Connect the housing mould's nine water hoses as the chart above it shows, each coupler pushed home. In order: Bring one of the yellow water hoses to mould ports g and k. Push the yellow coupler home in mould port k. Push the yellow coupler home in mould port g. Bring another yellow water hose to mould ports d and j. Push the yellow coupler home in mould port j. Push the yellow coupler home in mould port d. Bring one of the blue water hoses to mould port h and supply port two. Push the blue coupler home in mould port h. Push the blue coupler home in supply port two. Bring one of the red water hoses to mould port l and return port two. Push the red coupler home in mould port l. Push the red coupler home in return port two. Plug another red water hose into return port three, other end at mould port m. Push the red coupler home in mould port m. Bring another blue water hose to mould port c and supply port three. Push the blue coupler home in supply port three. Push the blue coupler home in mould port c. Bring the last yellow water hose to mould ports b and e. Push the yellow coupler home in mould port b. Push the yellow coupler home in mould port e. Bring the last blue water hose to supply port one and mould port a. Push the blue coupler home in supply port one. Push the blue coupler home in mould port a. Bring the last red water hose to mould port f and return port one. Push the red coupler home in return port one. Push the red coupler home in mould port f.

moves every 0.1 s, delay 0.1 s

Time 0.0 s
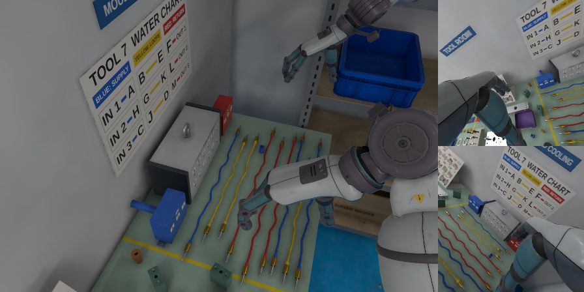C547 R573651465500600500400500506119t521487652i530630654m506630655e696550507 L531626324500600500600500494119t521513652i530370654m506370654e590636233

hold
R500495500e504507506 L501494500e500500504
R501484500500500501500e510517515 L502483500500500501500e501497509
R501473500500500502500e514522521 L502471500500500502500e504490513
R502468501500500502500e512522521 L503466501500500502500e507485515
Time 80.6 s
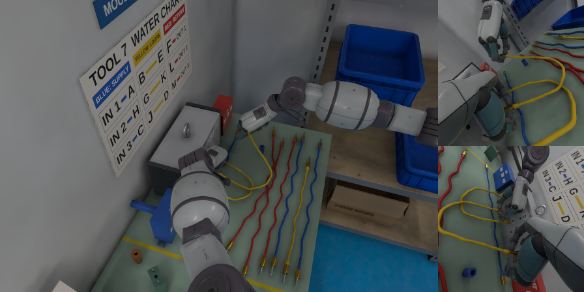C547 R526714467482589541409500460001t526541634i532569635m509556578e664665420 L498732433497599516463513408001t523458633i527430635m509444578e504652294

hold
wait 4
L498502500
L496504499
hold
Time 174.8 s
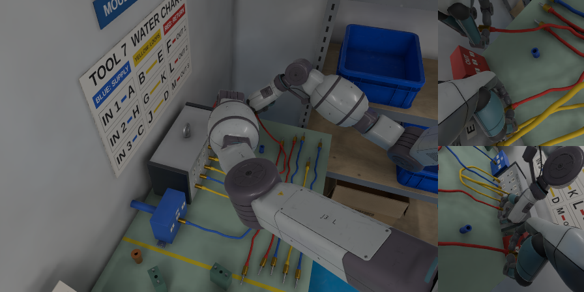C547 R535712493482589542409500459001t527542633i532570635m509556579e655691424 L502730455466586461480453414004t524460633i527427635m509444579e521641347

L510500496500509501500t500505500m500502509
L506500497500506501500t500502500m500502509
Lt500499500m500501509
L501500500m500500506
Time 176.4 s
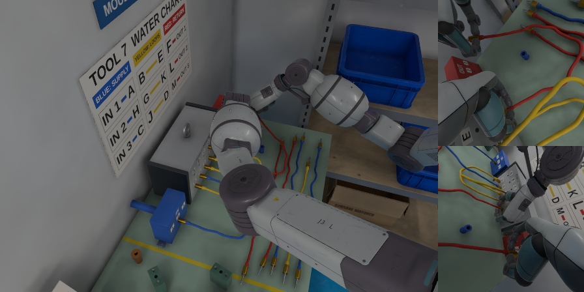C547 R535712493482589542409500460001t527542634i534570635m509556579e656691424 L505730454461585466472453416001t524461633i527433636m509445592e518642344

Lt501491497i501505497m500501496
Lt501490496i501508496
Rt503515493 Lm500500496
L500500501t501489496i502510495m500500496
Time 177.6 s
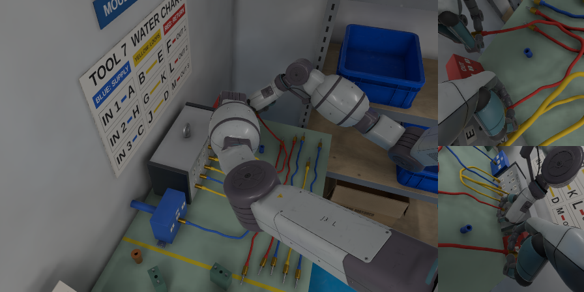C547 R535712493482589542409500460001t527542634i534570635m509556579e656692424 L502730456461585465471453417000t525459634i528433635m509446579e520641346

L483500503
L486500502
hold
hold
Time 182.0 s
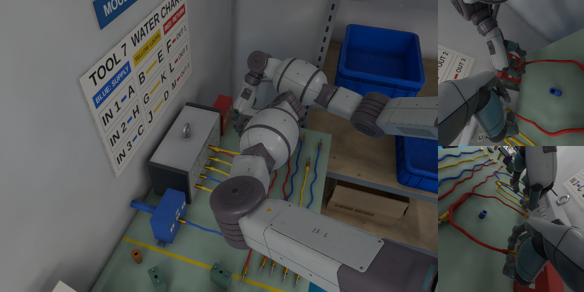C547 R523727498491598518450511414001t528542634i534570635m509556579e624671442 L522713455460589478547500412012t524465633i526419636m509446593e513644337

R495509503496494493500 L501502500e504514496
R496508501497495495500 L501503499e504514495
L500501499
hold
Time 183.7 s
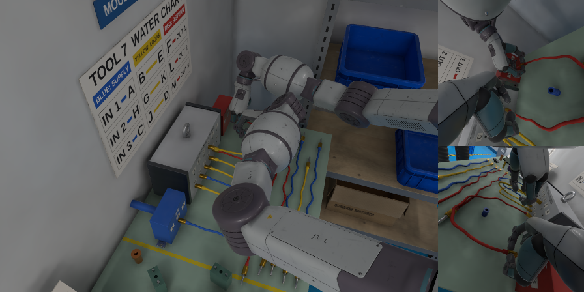C547 R521730500498599512458510410001t528542634i534570635m509556579e608660444 L522714455459589479547500412012t524465633i526419636m509446593e515648336

R493500501
R494499501
R495499501
R496499501
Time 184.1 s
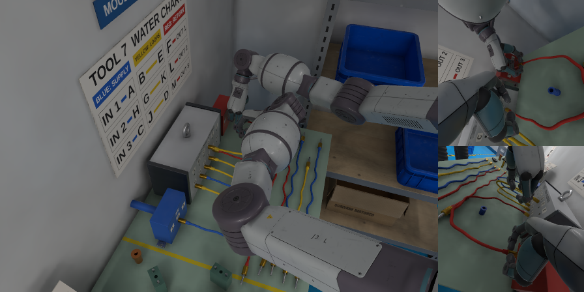C547 R519730501498599512458510410001t528542634i534570635m509556579e605659444 L522714455459589478547500412012t524465633i526419636m509446593e515648336

hold
hold
R500499500
hold
hold
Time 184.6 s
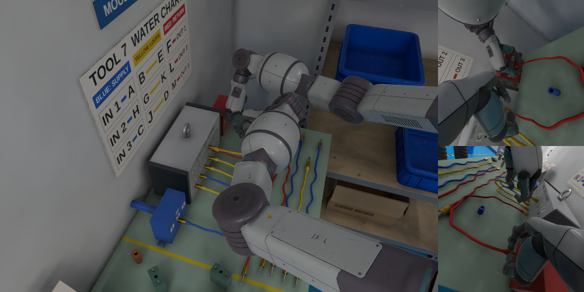C547 R518730501498599512458510410001t528542634i534570635m509556579e604658444 L522714455459589478547500412012t524465633i526419636m509446593e515648336

R497500500502501502500t503514493i496487492
R494499500503503504500t502513494i496488493
R493498499503504506500t502512494i496489493
R493496500503504507500t501508496i499491495
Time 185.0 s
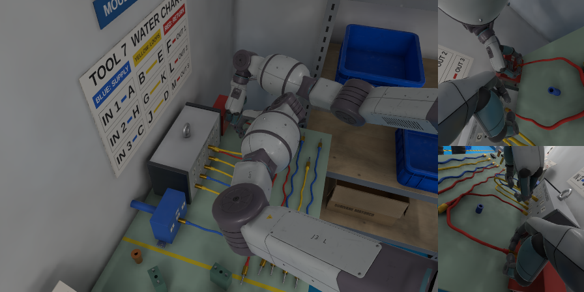C547 R516729501494599515455511411001t528543633i529571636m509556579e607661444 L522714455459589479547500412012t524465633i526419636m509446593e515649336

R495497500502502505500t501503499i501496498 L500500501
R497498500501500503500t500499500i503499499
R499498499501499502500i502499499
R502500498501497502500t500499500i501500499
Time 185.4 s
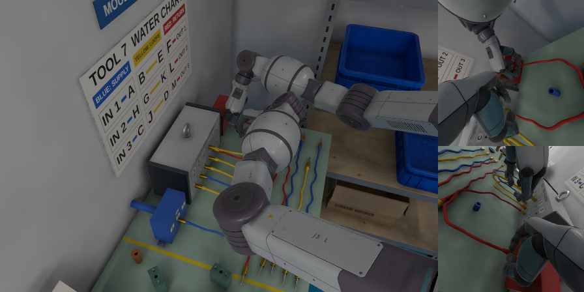C547 R515729501489598518454511412002t528541633i530572636m509556578e611664443 L522713455459589479547500412012t524465633i526419636m509446593e515648336

R507500496501494503500t500499500i501501500
R511501495501492503500t500497500i501503500
R514502495501491504500t499493501i499507500m500499504
R512501496501491504500t498493500i497506499m500498508
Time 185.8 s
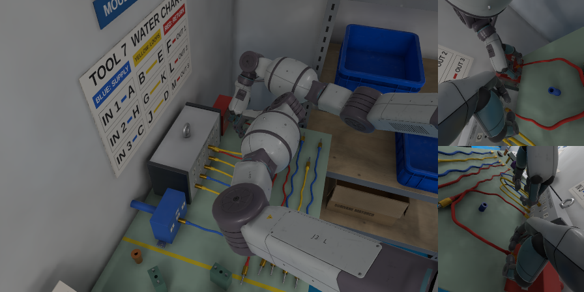C547 R518729499484597518462511408005t528539633i531574636m509556579e614666443 L522714455460589478547500412012t524465633i526419636m509446593e515648336

R508501497501494503500t497498500i497504500m500498509
Rt498502500i497501500m500499509
Ri498500500m500500506
Rt499502500i498498500m500501505
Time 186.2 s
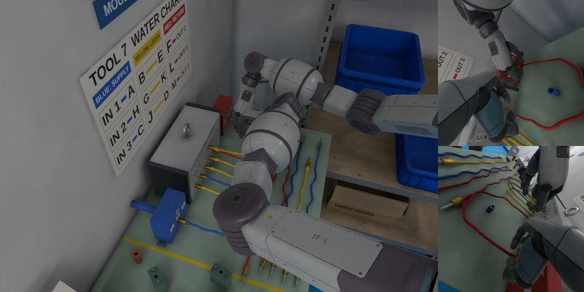C547 R521729498479596518468511406010t525536634i528579636m509554590e619669443 L522714455459589478547500412012t524465633i526419636m509446593e515648336

Rt499504500i499495500m500501502
Rt499505499i500495500
Ri501495500
Rt500503500i501495500
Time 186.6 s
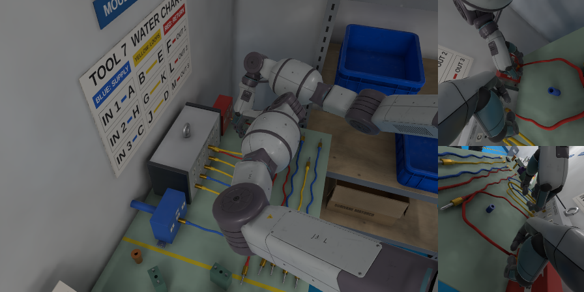C547 R520729498479596518468511406003t524540633i527574636m509554593e619668443 L522714455459589478547500412012t524465633i526419636m509446593e515648336

Rt500502500i500495500 L500500500
Rt500503500i500495500
Rt500499500i500495500
Rt500501499i500499499
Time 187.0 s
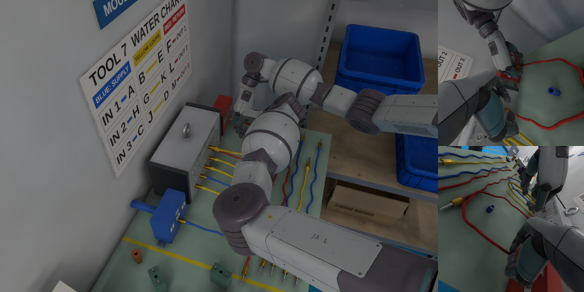C547 R520729498479596518468511406000t524542634i527568636m509555593e619668443 L522714455459589478547500412012t524465633i526419636m509446593e515648336

Rt501505497i501496497m500500497
Rt501509496i501494495m500499496
Rt501510495i501492495
R500500500t501511495i502491495m500500496
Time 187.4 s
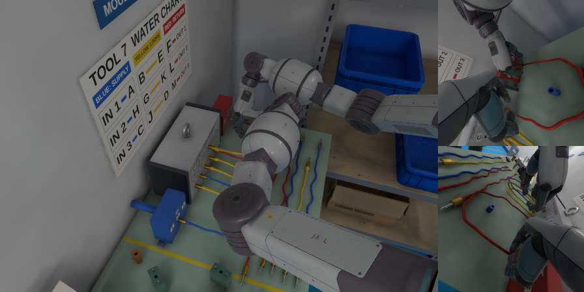C547 R520729498479596518467511406000t524542633i527568635m509554590e619668443 L522714455459589478547500412012t524465633i526419636m509446593e515649336

R500501501m500500496
R498501501m500500496
R494501502m500500496
R490500503
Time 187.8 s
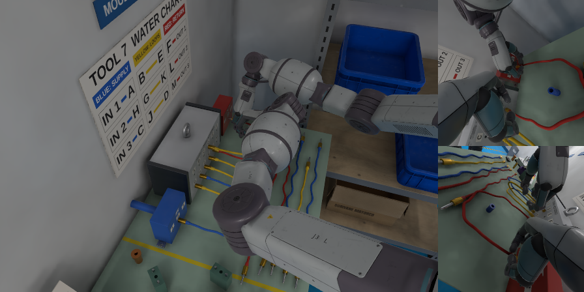C547 R520729498479596518467511406000t525542633i528568635m509554584e618668443 L522714455459589479547500412012t524465633i526419636m509446593e515649336

R487500504m500500496
R485500504
R486501504t500510496m500501497
R485499505
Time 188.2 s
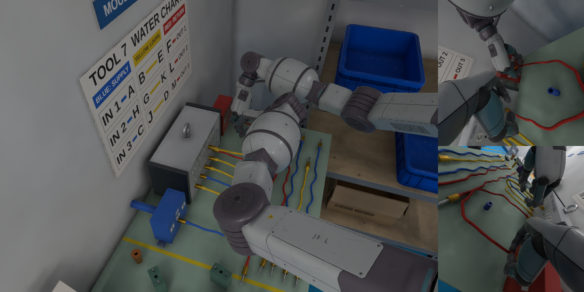C547 R517730499480596518467510406000t527543633i528568635m509554581e615666443 L522714455459589479547500412012t524465633i526419636m509446593e515648336

R484499506
R484499506
hold
hold
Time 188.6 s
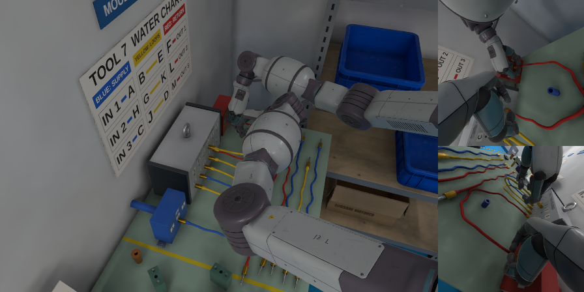C547 R515730500480596518468510406000t527544633i528569635m509555579e610664443 L523713455459589479547500412012t524465633i526419636m509446593e515648336

hold
L497503501500500499500
R487499504
R490499503t499513494i502486493m500501499
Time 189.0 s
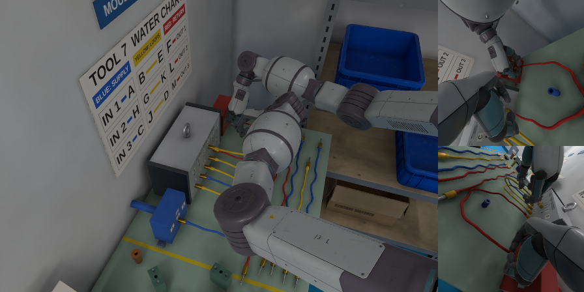C547 R515730500480596518468511406000t527544633i528569635m509555579e610664443 L522713455459589479547501412012t524465633i526419636m509446593e515648336

R494499501
R499501499t498514493i500486492
R505502497
R506502496t497512493i495489493m500499501
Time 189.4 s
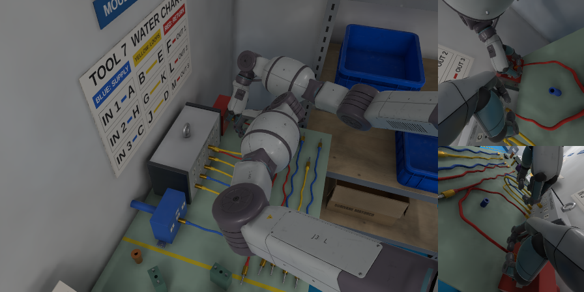C547 R515729500479596518467511406000t529543633i533567635m509556578e612665443 L521714455460589479547500412012t524465633i526419636m509446593e515648336

Rt497505497i495499497m500499506 L501500500
R502500499500499500500t498496499i495510500m500498512
Rt500493500i498514500m500500510
R500499500t500491501i498514501
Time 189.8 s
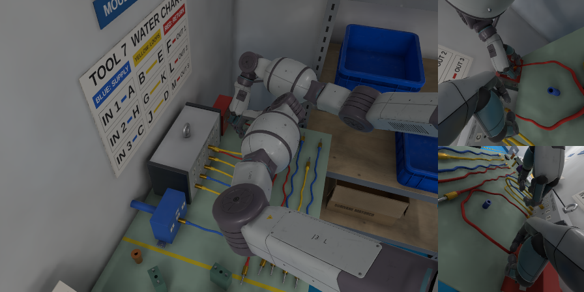C547 R516730499479596518468511406001t524542633i527572634m509554587e613666443 L522714455460589479547500412012t524465633i526419636m509446593e515649336

Rt500494501i499507501m500500504
Rt500498500i500501500
Ri500499500
hold
R501499500
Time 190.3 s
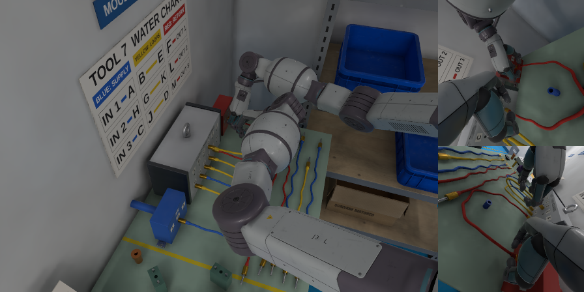C547 R516730499479596518468511406012t524535633i526581635m509554593e614666443 L522714455460589479547500412012t524465633i526419636m509446593e515649336

R503494499500501501500 L499497499
R506485496500503501500 L498492497
R510474492501506503500 L498485493
R515463488502509504500 L497480489
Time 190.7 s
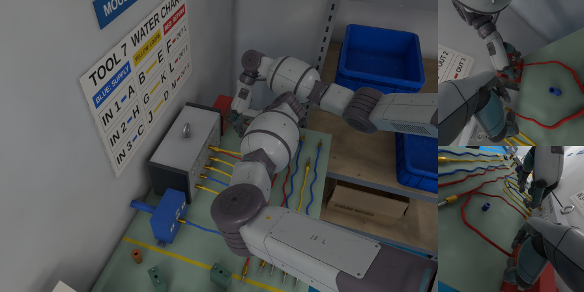C547 R518726499479596519465511407012t524535633i526581635m509554593e617667443 L522712454460589479547500412012t524465633i526419636m509446593e514648336

R518464488502513505500 L497480481500499499500
R518471490501516506500 L497484474501497498500
R517483491500518506500 L498488468501497498500e481500476
R515488491501519505500 L498490466501497498500e481500474
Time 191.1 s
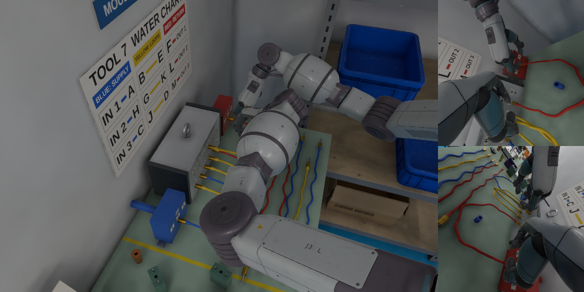C547 R525713495476594526447510416012t524535633i526581635m509554593e634674441 L521705446462590479549501413012t524465633i526419636m509446593e508647330

R514488491501519505500 L499490465501497498500e482500474
R514489491501519505500 L500492465501496497500
R516491491501519505500 L501494463500496497500
R518490491501519505500 L501494462500497497500
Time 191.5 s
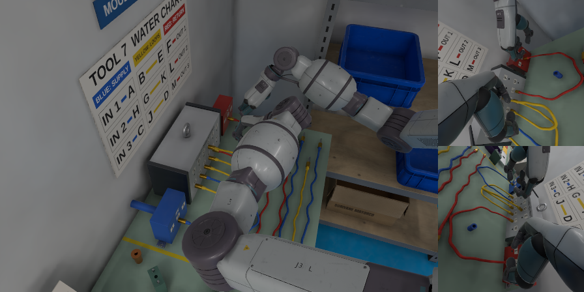C547 R531708491478592534426507433012t524535633i526581635m509554593e647682436 L521701432465592480552502415012t524465633i526419636m509446593e501648318

R521491491500519504500e527517478 L501495461501497498500
R523493489499520503500 L500497460501496498500
R525495488498520502500 L499500458501496497500e488505466
R527497488497519501500 L499504455501496496500e488506463
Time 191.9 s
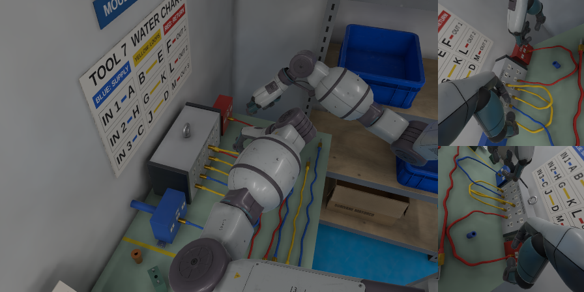C547 R540705488484591538410503456012t524535633i526581635m509554593e658688428 L521699416469593481556502417012t524465633i526419636m509446593e496650305

R528498487497519500500 L499504454501496497500e489506461
R530497486497519500500 L499504455501496497500e492506461
R531497486496519500500 L500503456501496497500e494505461
R531498486496520500500 L501503455501496497500e495505460
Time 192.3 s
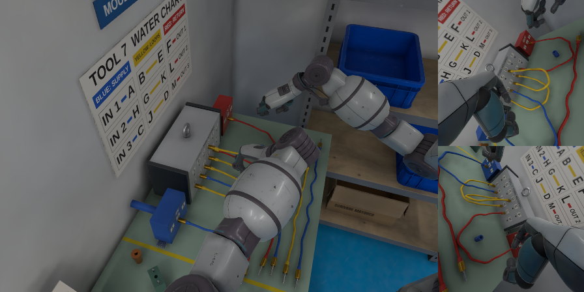C547 R554703482494593537401500484012t524535633i526581635m509554593e670695416 L521700396475595483560502420012t524465633i526419636m509446593e491653285

R530499487496519500500 L501503456501496497500e496505460
R529500487496518499500 L500505458500496497500e497504461
R525500490497515499500 L500504465500496497500e498502467
R518500493498512499500 L501502474
